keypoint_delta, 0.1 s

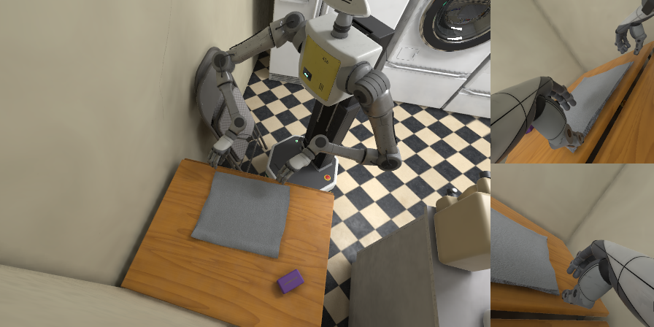R -159 1074 647, -31 87 -39, -54 -50 -67, 32, tips 15 26 134, 24 75 135, 7 75 135, -11 76 131. L 169 1070 568, -39 86 -32, 67 50 55, 55, tips 13 -16 134, 25 -87 135, 7 -86 135, -11 -87 131. Camera 1889, -2 86 52, 100 2 0

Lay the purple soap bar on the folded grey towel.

R502462510504502503499498497t500500500i500500500m500500500r500500500 L500464488518510512489494492t498511499i500490500m500489500r500489500
